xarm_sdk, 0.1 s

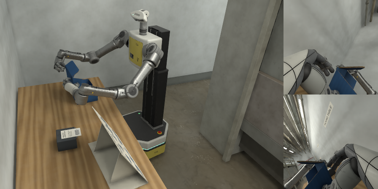R 693 -143 201, -34 92 -20, 83 39 39, 46, tips 13 19 134, 26 82 135, 7 81 135, -11 43 72. L 712 89 200, -48 -86 -19, -77 51 -38, 46, tips 13 -19 134, 25 -81 136, 6 -81 135, -12 -82 132. Base. Camera 1156 1636 1009, -49 -71 -50, -84 54 5
right.set_servo_cartesian([693.3, -142.8, 200.9, 117.0, -64.2, 175.9])
right.set_gripper_position(377)
right.move_thumb(13.4, 19.2, 134.1)
right.move_index(25.8, 81.5, 135.4)
right.move_middle(6.9, 81.4, 135.0)
right.move_ring(-10.6, 43.3, 71.5)
left.set_servo_cartesian([711.6, 88.6, 200.4, -117.1, -64.7, 175.9])
left.set_gripper_position(374)
left.move_thumb(13.4, -19.1, 134.2)
left.move_index(24.8, -80.8, 135.7)
left.move_middle(6.3, -81.0, 135.2)
left.move_ring(-11.7, -82.4, 131.7)
base.move(0.0, 0.0, 0.0)

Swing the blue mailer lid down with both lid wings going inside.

right.set_servo_cartesian([693.1, -142.3, 200.6, 116.8, -64.2, 175.9])
right.set_gripper_position(356)
right.move_thumb(13.4, 21.4, 134.0)
right.move_index(25.1, 80.6, 134.7)
right.move_middle(6.9, 80.9, 135.0)
right.move_ring(-10.1, 43.2, 71.2)
left.set_servo_cartesian([711.7, 88.2, 200.3, -116.9, -64.7, 175.8])
left.set_gripper_position(351)
left.move_thumb(13.4, -21.6, 134.2)
left.move_index(24.8, -80.3, 135.7)
left.move_middle(6.3, -80.5, 135.1)
left.move_ring(-11.5, -82.8, 131.6)
base.move(0.0, -0.1, 0.0)
